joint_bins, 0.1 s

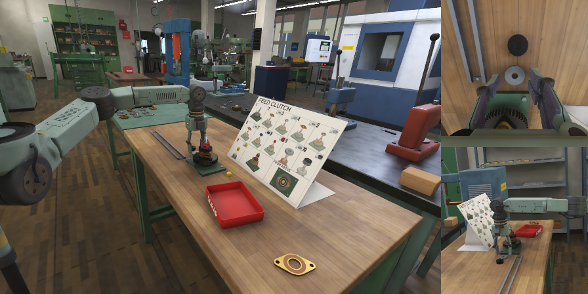R joints -62 104 94 68 75 91 -99, 783 291 894, 0 0 -100, 100 6 0, 55. Torso joints 618. Base. Camera 406 -575 1304, 46 80 -39, 87 -49 4

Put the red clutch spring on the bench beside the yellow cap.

129 134 125 128 124 133 125 118 128 128 128 128
